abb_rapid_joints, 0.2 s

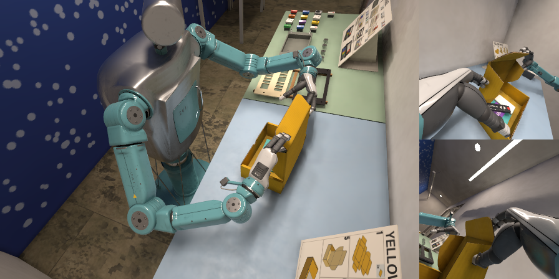R joints 35 39 -20 99 142 -45 -77, 532 -126 1006, 28 89 -35, 19 31 93, 73, tips 15 3 124, 21 92 125, 4 90 125. L joints 54 28 -16 81 96 -88 10, 531 139 951, -51 -68 -53, -80 60 0, 96, tips 15 12 123, 21 -105 124, 4 -106 125. Torso joints 227. Base. Camera 577 -598 1590, -33 57 -75, 91 39 -11
T_ROB_R: MoveAbsJ [35.4,39.0,-20.4,99.1,141.6,-44.9,-77.5], vmax, fine, tool0;
T_ROB_R: g_MoveTo 73.3;
T_ROB_R: Set_thumb [15.4,3.0,124.5];
T_ROB_R: Set_index [20.9,92.5,125.0];
T_ROB_R: Set_middle [4.0,90.2,125.1];
T_ROB_L: MoveAbsJ [53.6,27.8,-16.4,81.0,96.0,-87.9,9.6], vmax, fine, tool0;
T_ROB_L: g_MoveTo 96.0;
T_ROB_L: Set_thumb [14.9,12.0,123.1];
T_ROB_L: Set_index [21.1,-105.5,124.3];
T_ROB_L: Set_middle [3.8,-106.2,125.4];
Set_torso [226.7];
Set_base [0.0,0.0,0.0];

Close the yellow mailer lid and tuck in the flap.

T_ROB_R: MoveAbsJ [34.5,37.4,-19.2,98.0,141.6,-48.3,-81.5], vmax, fine, tool0;
T_ROB_R: g_MoveTo 72.0;
T_ROB_R: Set_thumb [14.4,3.0,123.5];
T_ROB_R: Set_index [20.9,89.7,125.1];
T_ROB_R: Set_middle [4.0,90.5,125.0];
T_ROB_L: MoveAbsJ [53.1,28.0,-16.3,81.6,96.2,-87.9,9.7], vmax, fine, tool0;
T_ROB_L: Set_thumb [15.0,12.0,123.3];
T_ROB_L: Set_index [21.2,-107.1,123.8];
T_ROB_L: Set_middle [3.8,-106.4,125.4];
Set_base [-0.1,0.0,0.0];
